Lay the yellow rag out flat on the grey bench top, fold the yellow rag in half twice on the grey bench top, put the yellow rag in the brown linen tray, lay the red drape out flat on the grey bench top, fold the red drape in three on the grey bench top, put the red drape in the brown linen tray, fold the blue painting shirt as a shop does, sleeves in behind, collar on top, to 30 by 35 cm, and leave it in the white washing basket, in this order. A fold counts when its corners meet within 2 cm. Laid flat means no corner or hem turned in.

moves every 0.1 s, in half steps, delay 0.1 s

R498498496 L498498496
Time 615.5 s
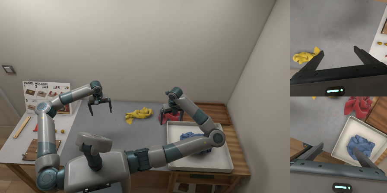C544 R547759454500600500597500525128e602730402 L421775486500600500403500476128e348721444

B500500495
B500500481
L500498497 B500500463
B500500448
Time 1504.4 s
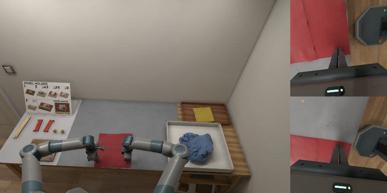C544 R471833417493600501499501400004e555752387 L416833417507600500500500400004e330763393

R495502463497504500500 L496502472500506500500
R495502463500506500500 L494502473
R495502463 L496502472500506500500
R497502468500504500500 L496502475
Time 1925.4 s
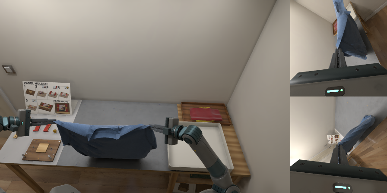C544 R509706406434551555496571429004e598732330 L378705414572551547496570429002e288736347

R503402497506498503500 L497406503507500498500
R501404499 L497404503
R500406500506500503500 L499402499506500497500
R499408501 L499402499
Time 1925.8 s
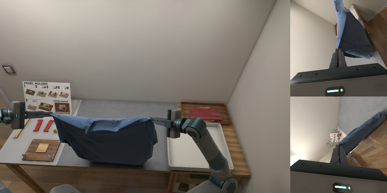C544 R510689407432549555496572431004e594723340 L378688415573549548496573431002e293726357

R497410500506500500500 L500404497504500498500
R496424499 L501422499504500498500
R496442499 L499442499
R497464497 L499466499503500500500
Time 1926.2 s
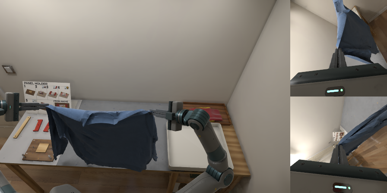C544 R509675407432548556496574433004e590715347 L378674415574548548496574433002e297717362

hold
R500492497501500501500
hold
hold
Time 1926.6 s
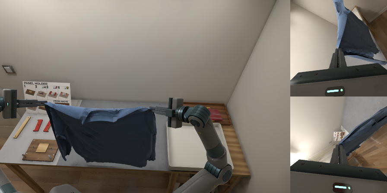C544 R509672407433548556496574433004e589714347 L378672415573547548496574433002e297716363

hold
hold
hold
hold
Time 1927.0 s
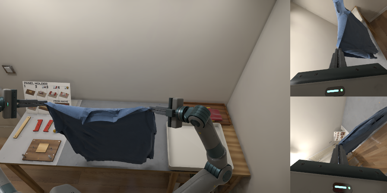C544 R509672408432547556496574433004e589714347 L378672415573547549496574433002e297716363

hold
hold
hold
hold
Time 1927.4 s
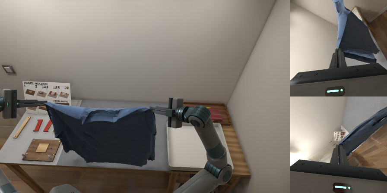C544 R509672408432547556496574433004e589714347 L378672415573547548496574433002e297716363

hold
hold
hold
hold
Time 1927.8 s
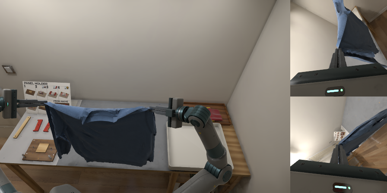C544 R509672408432547556496574433004e589714347 L378672415573547548496574433002e297716363

hold
hold
hold
hold
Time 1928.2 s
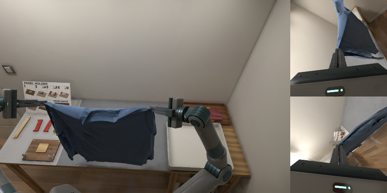C544 R509672408432547556496574433004e589714347 L378672415573547548496574433002e297716363

hold
hold
hold
hold
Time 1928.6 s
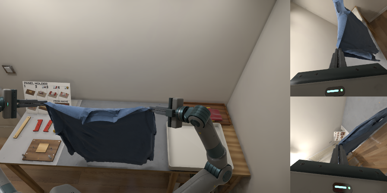C544 R509672408432547556496574433004e589714347 L378672415573547548496574433002e297716363

hold
hold
hold
hold
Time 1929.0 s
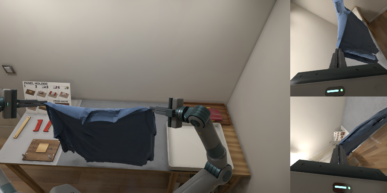C544 R509672408432547556496574433004e589714347 L378672415573547548496574433002e297716363

hold
hold
hold
hold
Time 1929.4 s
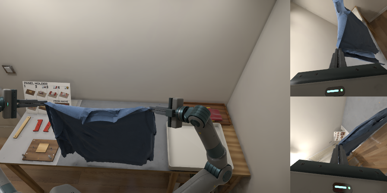C544 R509672408432547556496574433004e589714347 L378672415573547548496574433002e297716363

hold
hold
hold
hold
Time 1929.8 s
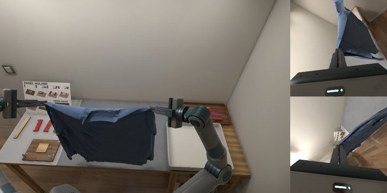C544 R509672408432547556496574433004e589714347 L378672415573547548496574433002e297716363

hold
hold
hold
hold
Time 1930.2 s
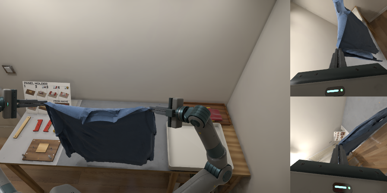C544 R509672408432547556496574433004e589714347 L378672415573547548496574433002e297716363

hold
hold
hold
hold
